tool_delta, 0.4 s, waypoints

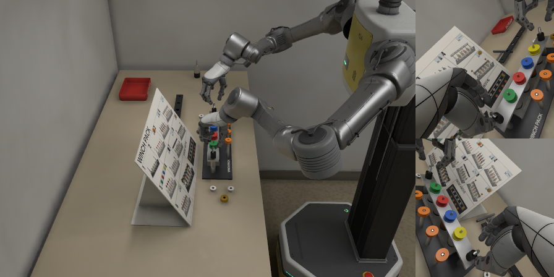R 25 844 1416, 0 100 0, -88 0 -48, 29, tips 15 28 134, 25 73 135, 7 73 135, -11 44 72. L 17 844 1127, 0 100 0, 85 0 -52, 29, tips 15 -28 134, 25 -73 136, 7 -73 136, -11 -44 71. Base. Camera 988, 0 59 81, 100 0 0

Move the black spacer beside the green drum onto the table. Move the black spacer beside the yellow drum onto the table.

R500500533500500500497t501503500i500498500m500498500r500500500 L499500533500500500497t500497500i500502500m500502500r500500500 B500500500
